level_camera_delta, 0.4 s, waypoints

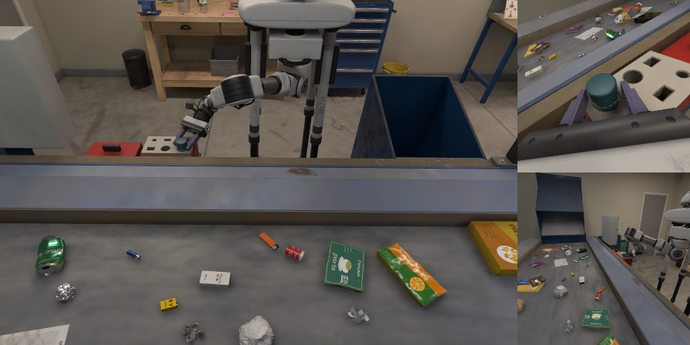R -296 778 1036, -47 37 -80, -86 -1 50, 56. Base. Camera 1756, 1 67 75, 100 -1 0

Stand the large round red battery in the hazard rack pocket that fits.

R503452496504496498500 B500500500
